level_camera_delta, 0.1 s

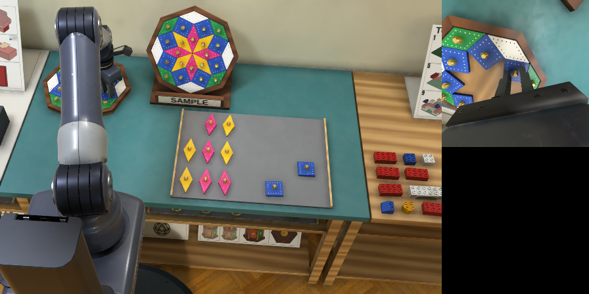R -319 1265 1202, 0 100 0, 74 0 -68, 21. Base. Camera 1296, 3 79 61, 100 -4 0

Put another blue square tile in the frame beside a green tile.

R500500500500500500502 B500500500
